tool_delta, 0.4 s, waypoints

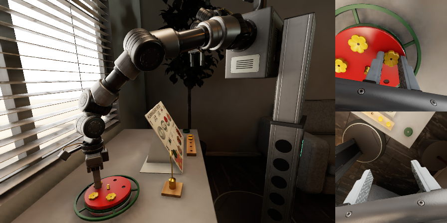R 193 -85 1059, 0 100 0, -61 0 79, 70. L -261 351 495, 0 100 0, -44 0 90, 27. Base. Camera 410, -1 20 98, 100 3 0

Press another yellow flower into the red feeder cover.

R501500500 L499499497500500500473 B500500500
